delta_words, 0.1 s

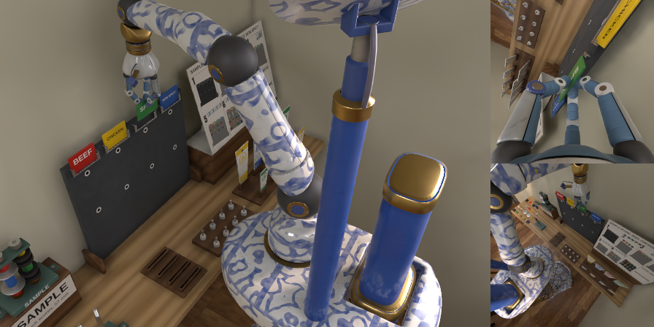R -267 662 1023, -5 100 3, -84 -6 54, 0, tips 0 -10 146, 5 4 146, -5 4 146. Base. Camera 1088, 0 65 76, 100 0 0

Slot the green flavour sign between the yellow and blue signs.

R left 11 down 3 away 7 tipaway 0 open 7t500516491i482489486m519489486
